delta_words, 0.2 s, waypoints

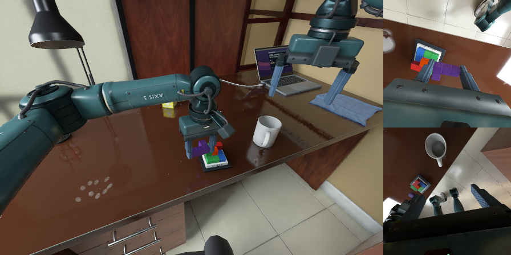R 257 180 352, 0 100 -1, 95 0 -32, 110. L 26 353 333, -1 100 -1, -93 -1 -36, 60. Base. Camera 443, 0 62 78, 100 0 0

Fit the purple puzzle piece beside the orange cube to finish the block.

R right 0 L right 42 down 5 away 12 cw 8 close 10 B500500500
